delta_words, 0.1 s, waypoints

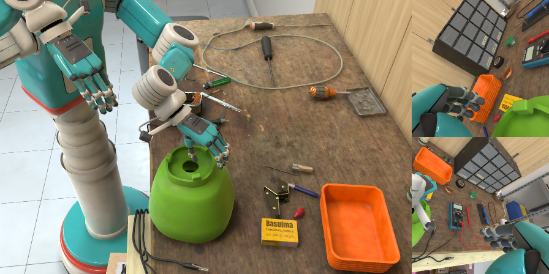R -167 381 468, 0 100 0, 78 0 -63, 63, tips 10 -8 81, 14 69 82, 3 70 83, -8 70 80, -19 69 68. L 0 556 485, 21 97 -13, -85 24 48, 46, tips 10 -3 82, 13 -58 82, 3 -58 82, -8 -59 81, -18 -58 72. Camera 728, 0 71 70, 100 1 0

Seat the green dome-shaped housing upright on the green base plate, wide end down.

R right 0 tipaway 0 L left 8 up 51 away 47 open 18t500511499i500489500m500489500r500489499l500490495
